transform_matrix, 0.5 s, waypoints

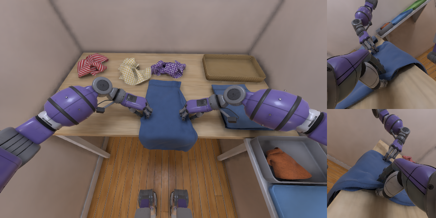R 417 -113 819, 2 24 -97, 9 97 24, 15, tips 15 31 125, 24 61 126, 6 61 126, -10 40 66. L 432 93 819, -2 -23 -97, 10 97 -23, 15, tips 15 -31 124, 24 -61 126, 6 -61 125, -10 -40 66. Base. Head 0 57. Camera 150 0 1315, 54 0 -84, 0 -100 0
right matrix: -0.996 0.092 0.021 0.417 0.094 0.967 0.235 -0.113 0.002 0.236 -0.972 0.819; gripper: 0.015; thumb: 0.015 0.031 0.125; index: 0.024 0.061 0.126; middle: 0.006 0.061 0.126; ring: -0.010 0.040 0.066
left matrix: -0.995 0.096 -0.020 0.432 0.098 0.968 -0.230 0.093 -0.003 -0.231 -0.973 0.819; gripper: 0.015; thumb: 0.015 -0.031 0.124; index: 0.024 -0.061 0.126; middle: 0.006 -0.061 0.125; ring: -0.010 -0.040 0.066
base: 0.000 0.000 0.000
head: -0.001 0.999

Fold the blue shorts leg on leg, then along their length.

right matrix: -0.996 0.092 0.020 0.417 0.094 0.966 0.239 -0.112 0.003 0.240 -0.971 0.816; gripper: 0.000; thumb: 0.018 0.054 0.117; index: 0.021 0.047 0.121; middle: 0.005 0.049 0.121; ring: -0.010 0.040 0.063
left matrix: -0.995 0.095 -0.023 0.432 0.098 0.965 -0.241 0.092 -0.001 -0.243 -0.970 0.816; gripper: 0.000; thumb: 0.018 -0.060 0.112; index: 0.021 -0.043 0.119; middle: 0.005 -0.044 0.118; ring: -0.010 -0.040 0.061
